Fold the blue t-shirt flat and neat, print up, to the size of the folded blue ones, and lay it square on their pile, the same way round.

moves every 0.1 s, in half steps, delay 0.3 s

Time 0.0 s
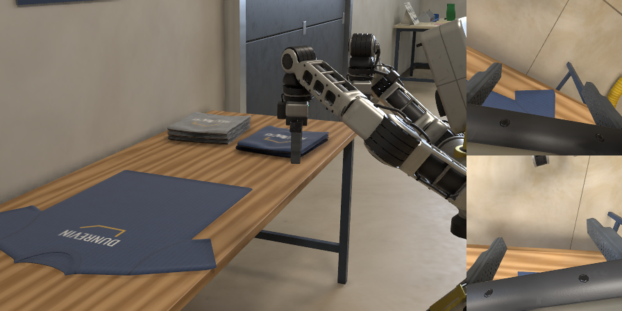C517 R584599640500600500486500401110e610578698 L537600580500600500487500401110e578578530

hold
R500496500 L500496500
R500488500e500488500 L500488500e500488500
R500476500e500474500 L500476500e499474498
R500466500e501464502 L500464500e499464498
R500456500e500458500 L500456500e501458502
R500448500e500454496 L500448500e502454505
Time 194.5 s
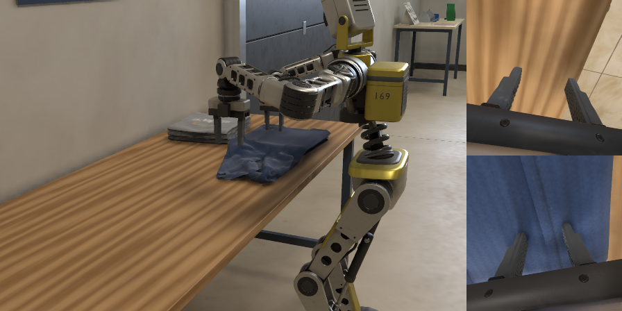C517 R542654849500600501409500542047e611578854 L497617667499600500591500458060e540574610

hold
hold
R498500501500500500495
R496500502500500500490
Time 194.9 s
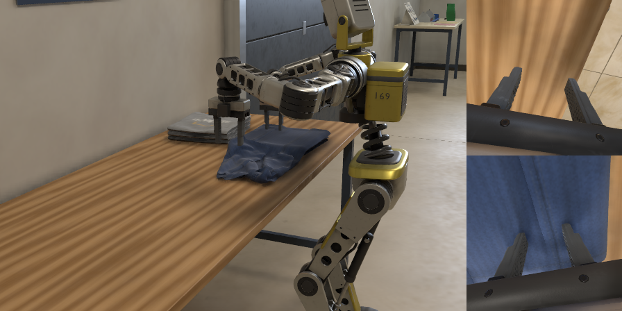C517 R542653850500600500409500542048e611578854 L497617667499600500591500458060e540574610

R495500502e494492501
R495500502500500500495
R495500502
R497502503500500500495
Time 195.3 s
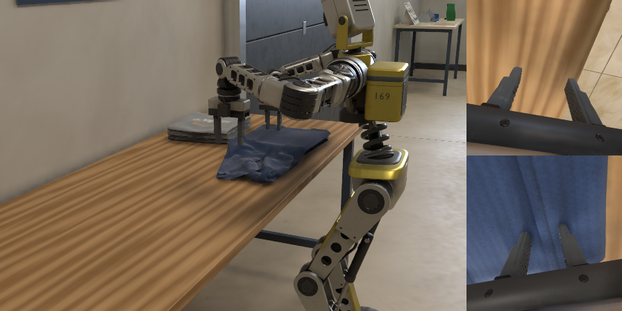C517 R541653850500600500409500542038e610578854 L497617667499600500591500458060e540574610

R495500504
R495500502500500500495
R494500501
R495500502500500500493
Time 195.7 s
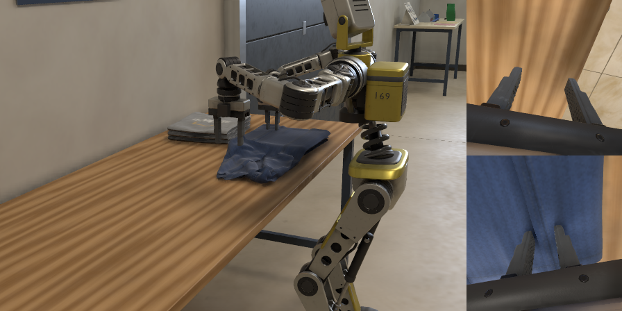C517 R540653850500600501409500542028e609577854 L497617667499600500591500458060e540574610

R495500502
R495500502500500500496
R495500502
R495500502
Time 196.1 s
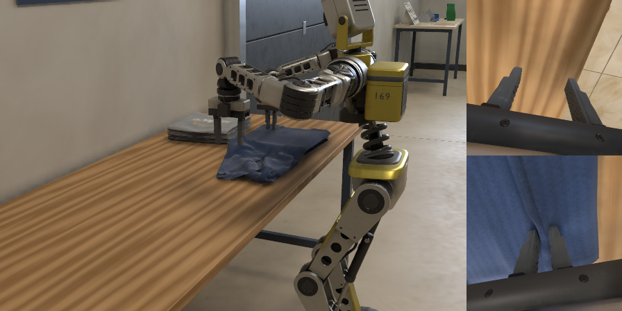C517 R539653851500600501409500542016e608577854 L497617667499600500591500458060e540574610

hold
hold
hold
R498502501500500500495
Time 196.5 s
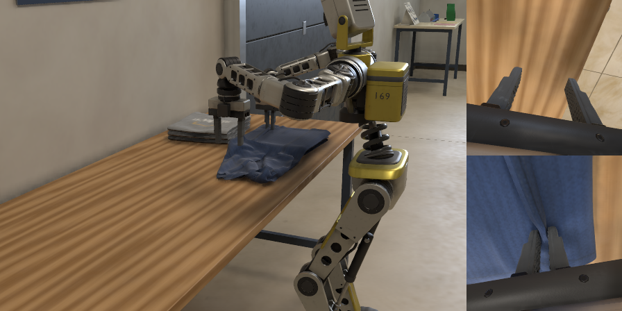C517 R538653851500600500409500542012e607577854 L497617667499600500591500458060e540574610

R496502502500500500494
R496500502500500500495
R496500502
hold
hold
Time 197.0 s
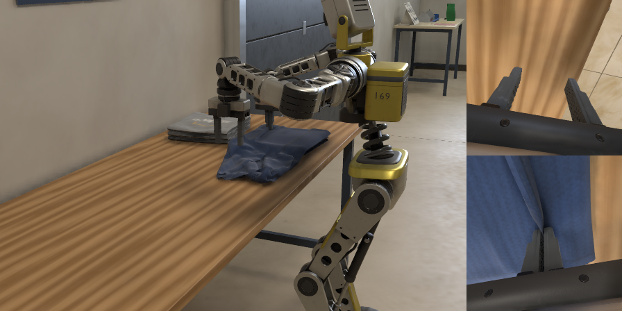C517 R537653852500600500409500542002e606577854 L497617667499600500591500458060e540574610

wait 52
R500496500
R503492501
R504488500
R505488498500502500500
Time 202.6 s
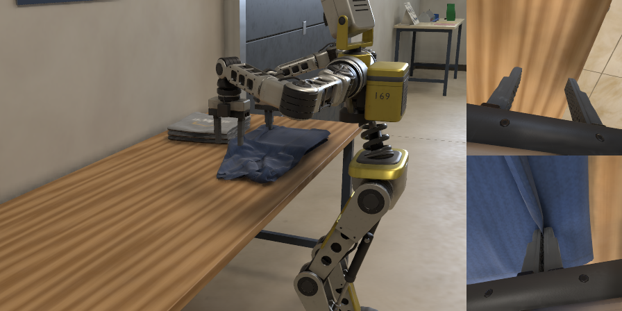C517 R537653852500600501409500542002e606577854 L497617667499600500591500458060e540574610

R507488497
R509488496
R511492495
R515496493
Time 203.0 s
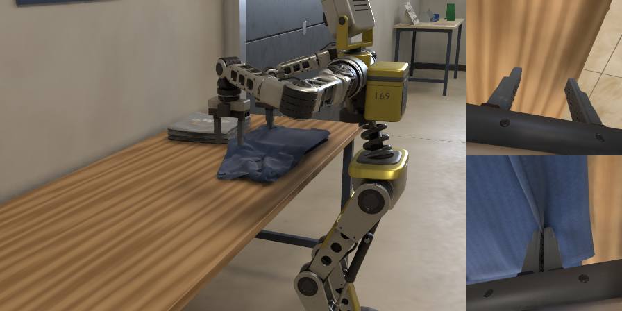C517 R538651852500600500409500543002e607576854 L497617667499600500591500458060e540574610

R518498492
R520498491
R518498492
R516500493
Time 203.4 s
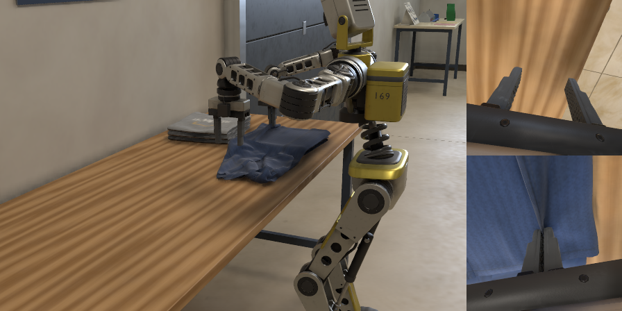C517 R541649850500600501410500543002e610576854 L497617667500600500591500458060e540574610

R515504493
R513508494
R511510495
R509512496
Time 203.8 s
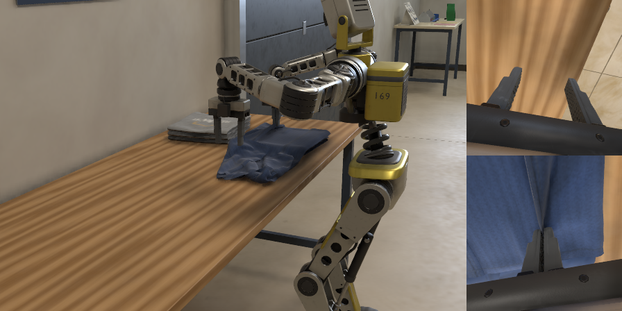C517 R544649848500600501410500543002e614576855 L497617667499600500591500458060e540574610

R505512498
R504510498
hold
hold
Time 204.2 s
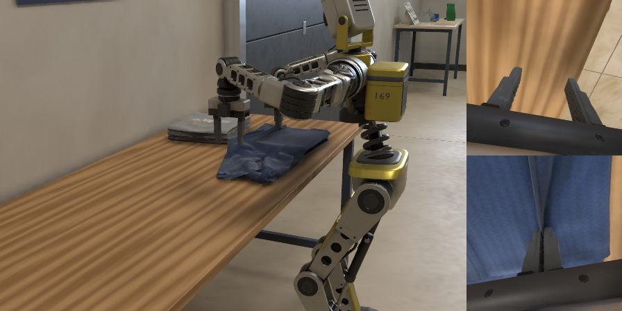C517 R547651847500600501410500543002e616577855 L497617667499600500591500458060e540574610

hold
R505502498498500501500
R509504496498500501510
R511502495
R511500495500500500518
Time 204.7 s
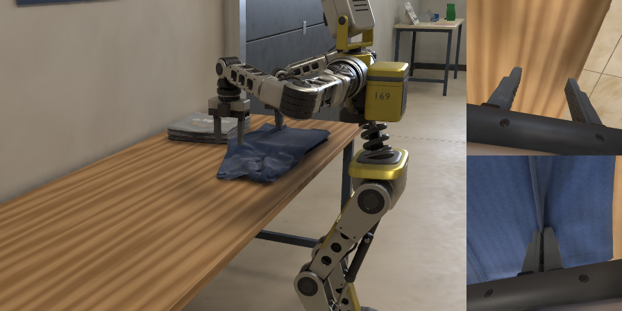C517 R547652847500600500410500543002e616577855 L497617667499600500591500458060e540574610

R513498494
R515496493500500500518
R516492493
R515488493
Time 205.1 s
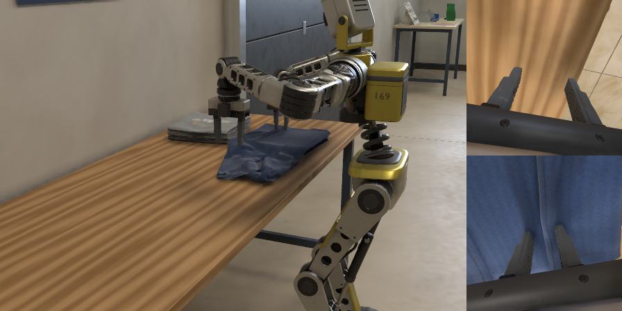C517 R549652846500600500410500543030e618577854 L497617667499600500591500458060e540574610

R510484493
R509482496
R511484495
R513486494
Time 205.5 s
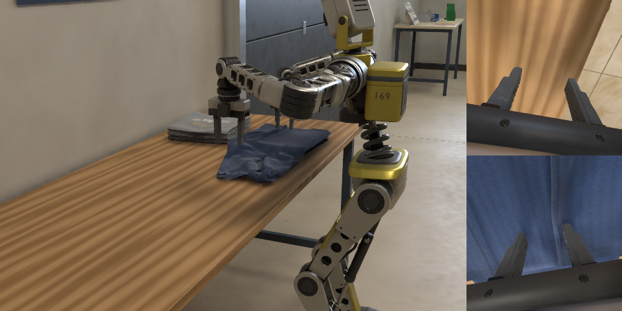C517 R553650845500600500410500543048e622577854 L497617667499600500591500458060e540574610

R518490492
R524494489
R531496486
R536498484
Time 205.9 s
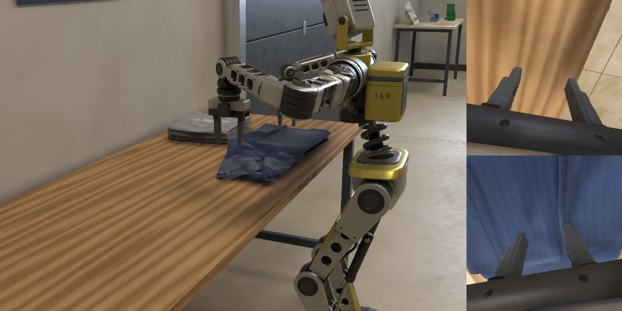C517 R555647844500600500410500543048e625576854 L497617667499600500591500458060e540574610

R543500483
R543500483
R536502484
R531506486
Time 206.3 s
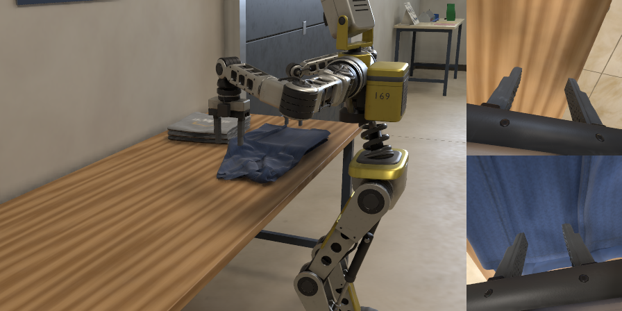C517 R562646840499600500410500543048e631577853 L497617667500600500591500458060e540574610

R526512489
R522516490
R515518493
R505516498
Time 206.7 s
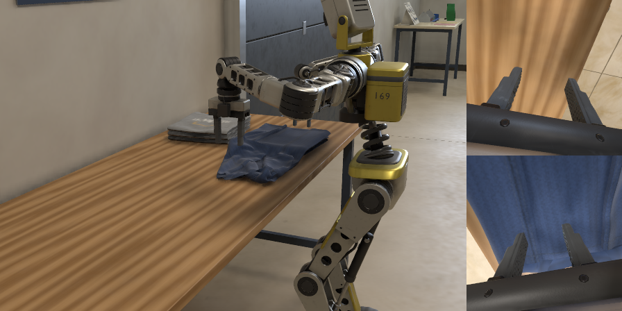C517 R570647837500600500410500543048e639577851 L497617667500600500591500458060e540574610

R502514499
R499512498
R500512500
R500510500
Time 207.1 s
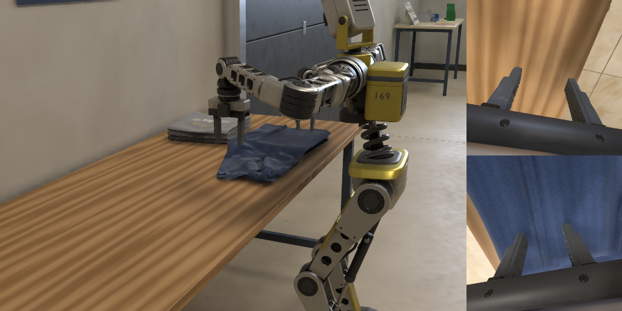C517 R572650836500600500410500543048e641577850 L497617667499600500591500458060e540574610

R500506500
hold
hold
R502500499500500500494
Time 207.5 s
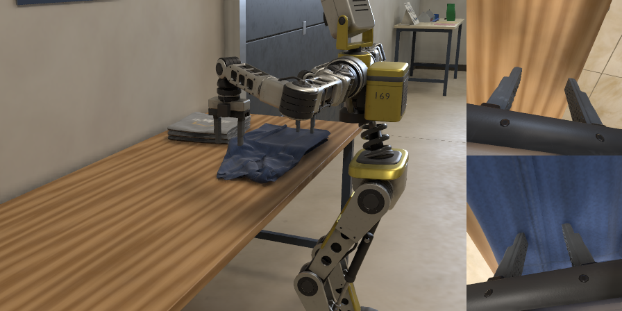C517 R572653836500600500410500543048e640577850 L497617667499600500591500458060e540574610

R505500498500500500489
R505500498
R505500498500500500494
R505500498
R507500497500500500495
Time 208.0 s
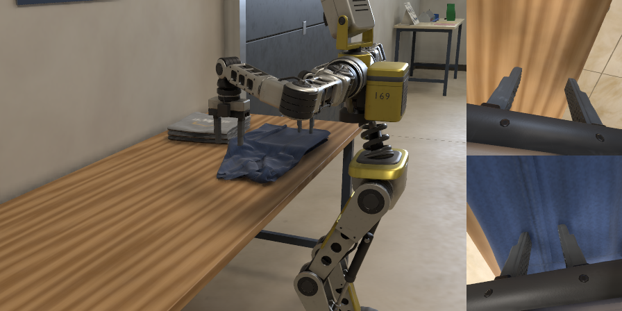C517 R573653836500600500410500543037e641577850 L497617667499600500591500458060e540574610

R507500497
R505500498500500500494
R505500498
R505500498500500500492
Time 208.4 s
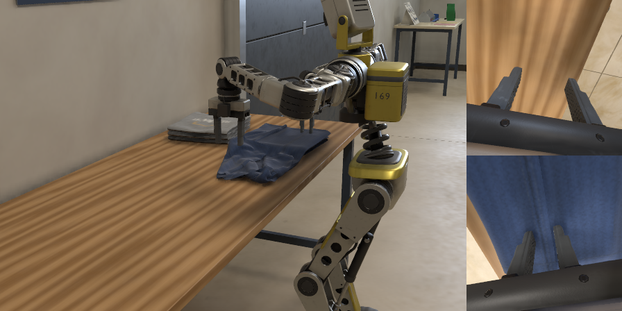C517 R574653835500600500410500543026e642577850 L497617667499600500591500458060e540574610

R505500498
R505500498500500500497
R505500498
R505500498500500500497
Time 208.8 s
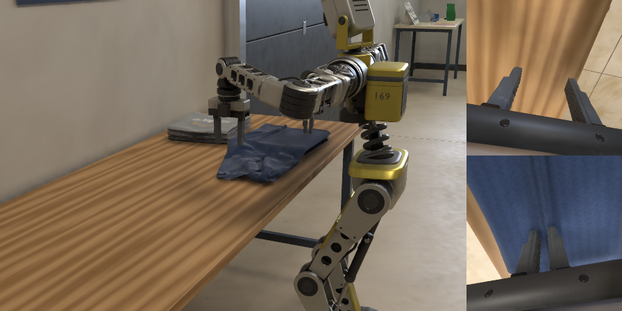C517 R575653834500600500410500543012e643577849 L497617667499600500591500458060e540574610

R505500498
R505500498500500500505
hold
hold
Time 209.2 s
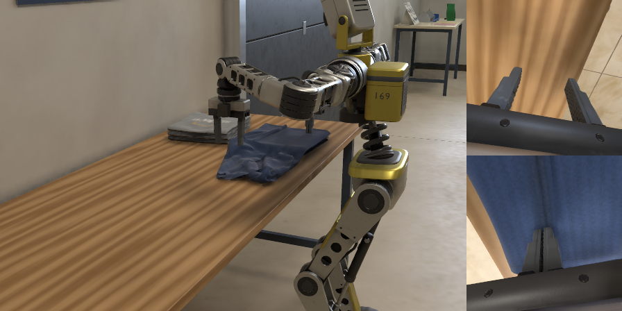C517 R577653834500600500410500543001e644577849 L497617667499600500591500458060e540574610

R500500500500500500495
hold
hold
hold
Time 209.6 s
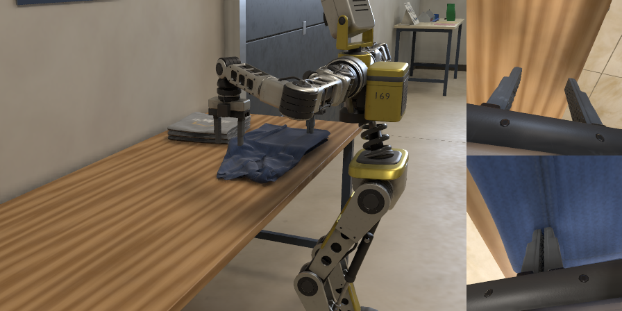C517 R577653834500600500410500543003e645577848 L497617667499600500591500458060e540574610

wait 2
R498494501
R498490501
R496486500499498498500
R494486501
R493488503
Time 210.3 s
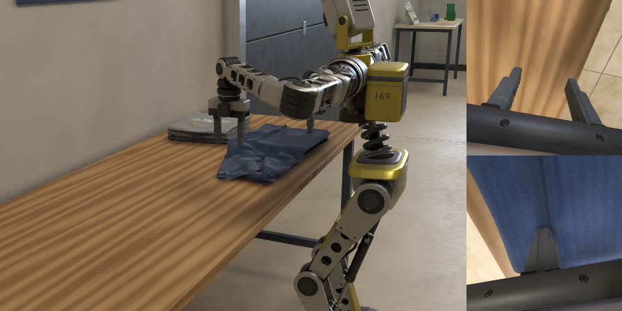C517 R577653834500600500410500543000e645577848 L497617667499600500591500458060e540574610

R489490505
R485494507
R482496508
R480498509
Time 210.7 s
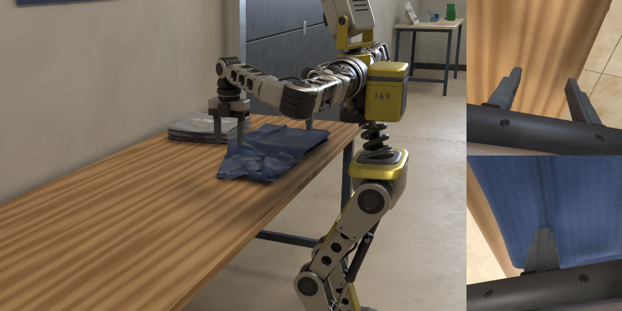C517 R576650834500600499409501542000e644577849 L497617667499600500591500458060e540574610

R480500509
R483502510
R485504507
R489508505
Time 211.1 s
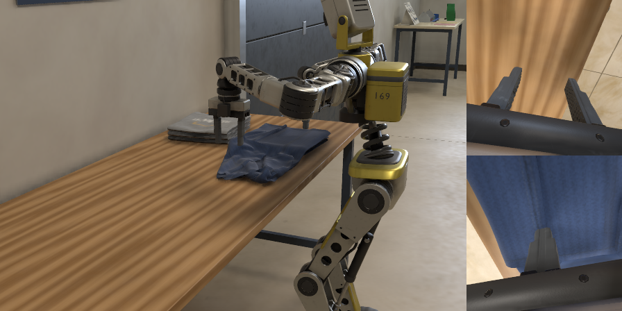C517 R572649835500600499409501542000e641577850 L497617667499600500591500458060e540574610

R493512503
R495514502
R496512502
hold
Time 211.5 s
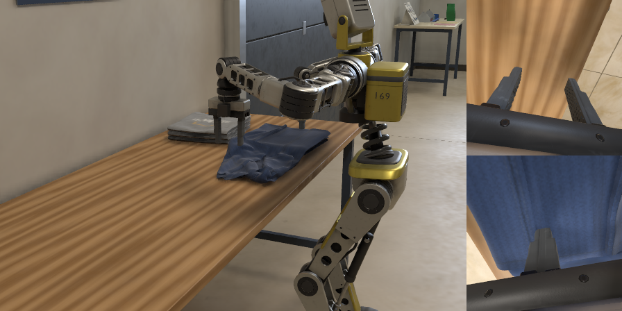C517 R569650837500600499409501542000e638577851 L497617667499600500591500458060e540574610

hold
hold
R503498497503500501525
R507494492503500501540
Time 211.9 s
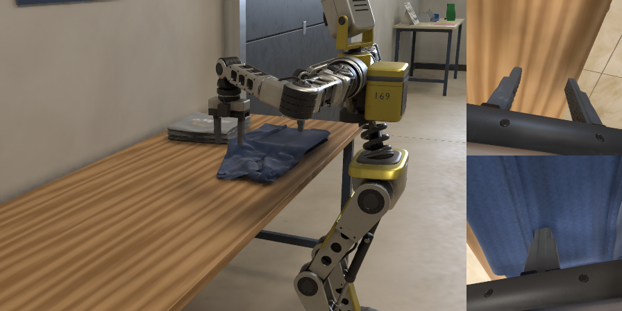C517 R568652837500600499409501542000e636578851 L497617667499600500591500458060e540574610

R512496488500500500534
R512500488
R512504488
R508506490
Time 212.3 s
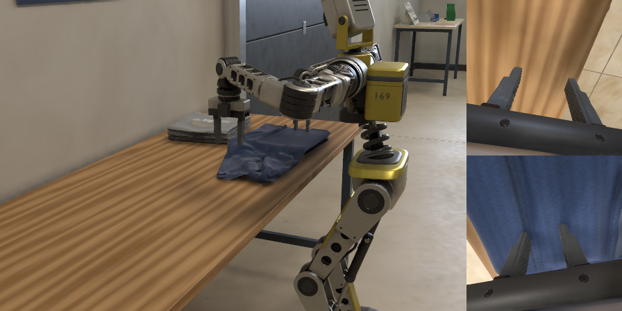C517 R569651836500600501409500542044e637577851 L497617667499600500591500458060e540574610

R506508493
R504510498
hold
R500504500500502500495
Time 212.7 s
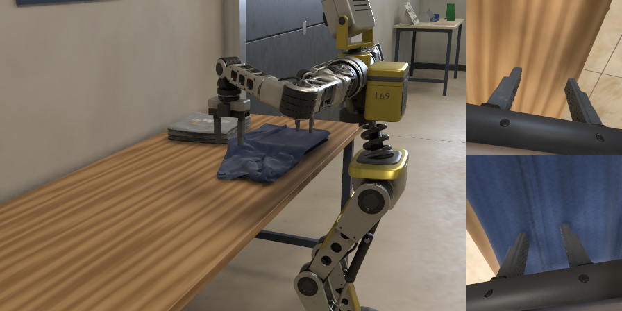C517 R571652834500600500409500542044e639577851 L497617667499600500591500458060e540574610

R502502499
R505502498500500500494
R505500498
R505500498500500500495
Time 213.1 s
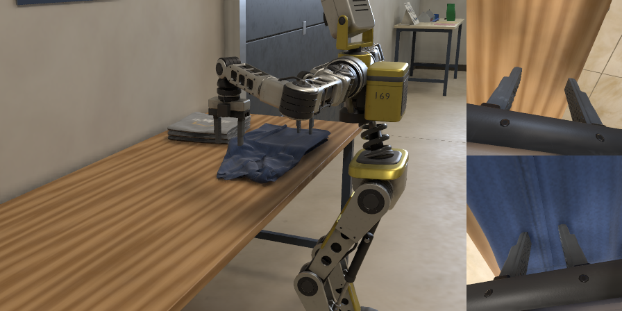C517 R572653834500600500410500543039e639578851 L497617667499600500591500458060e540574610

R505500498
R505500498500500500495
R505500498
R505500498500500500492
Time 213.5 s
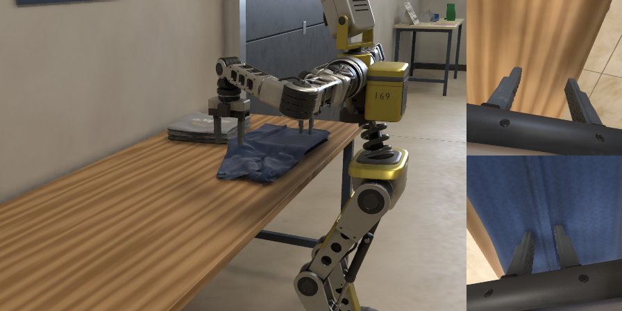C517 R573653833500600500410500543028e640577850 L497617667499600500591500458060e540574610

R505500498
R505500498500500500496
R505500498
R505502498
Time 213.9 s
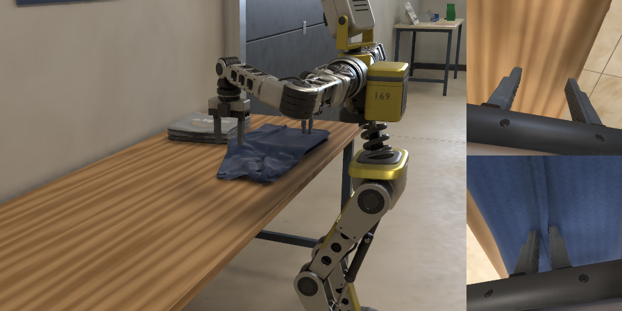C517 R574653833500600500410500543015e641577850 L497617667499600500591500458060e540574610

R504502498
R502500499
hold
R500500500500500500504
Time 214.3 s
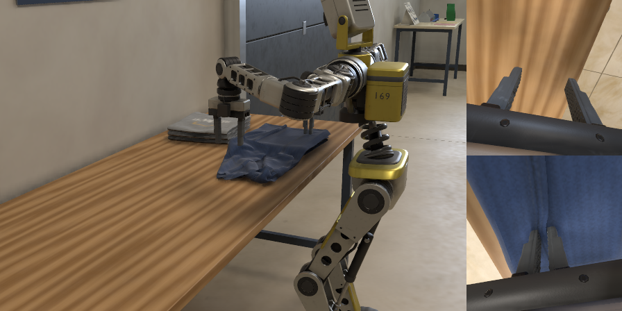C517 R575654832500600500410500543011e642577850 L497617667499600500591500458060e540574610

hold
R500498500501500502495
R502492499502498504496
R501490497502498504517
R499492498502500504500
